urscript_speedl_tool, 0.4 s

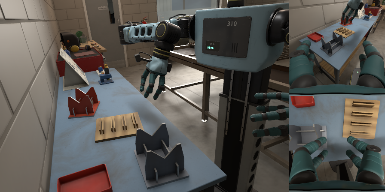R -6 272 667, -37 92 -9, -26 -1 97, 45, tips 18 -30 131, 19 31 131, -19 31 131, -19 -30 131. L 260 243 411, -83 24 50, 52 2 85, 112, tips 19 66 131, 19 -66 131, -19 -66 131, -19 66 131. Base. Camera 477, -3 39 92, 100 8 0

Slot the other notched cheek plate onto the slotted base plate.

speedl(in_tool([0.000, 0.004, -0.002, 0.00, 0.00, 0.00]), a=5) # right
rq_move(151) # right
set_thumb([0.000, 0.000, 0.000]) # right
set_index([0.000, 0.000, 0.000]) # right
set_middle([0.000, 0.000, 0.000]) # right
set_ring([0.000, 0.000, 0.000]) # right
speedl(in_tool([0.000, 0.000, 0.000, 0.00, 0.00, 0.00]), a=5) # left
rq_move(0) # left
set_thumb([0.000, 0.000, 0.000]) # left
set_index([0.000, 0.000, 0.000]) # left
set_middle([0.000, 0.000, 0.000]) # left
set_ring([0.000, 0.000, 0.000]) # left
set_base([0.000, 0.000, 0.000])
